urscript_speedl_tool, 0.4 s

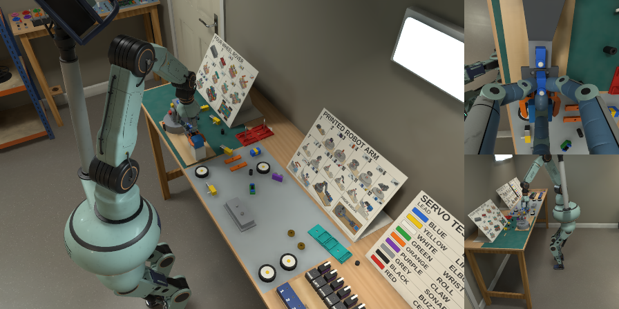R -181 1029 1218, 2 100 8, 100 -2 -1, 10, tips 0 -14 146, 12 6 146, -11 6 145. Base. Camera 2008, -1 70 71, 100 1 0

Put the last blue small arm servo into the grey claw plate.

speedl(in_tool([-0.001, 0.000, 0.010, 0.00, 0.00, 0.00]), a=5)
rq_move(255)
set_thumb([0.000, 0.000, 0.000])
set_index([0.000, 0.000, 0.000])
set_middle([0.000, 0.000, 0.000])
set_base([0.000, 0.000, 0.000])
